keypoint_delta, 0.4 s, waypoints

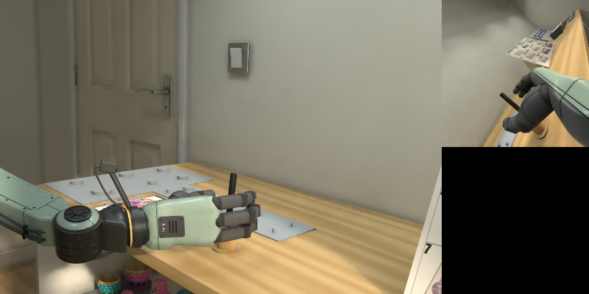R 19 242 830, 55 1 83, 83 -8 -55, 67, tips 20 13 149, 27 98 150, 5 99 150, -16 100 146. Camera 1140, 0 18 98, 100 -3 0

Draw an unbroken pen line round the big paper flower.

R501501501525498484473503518t500516500i500483500m500483500r500483500
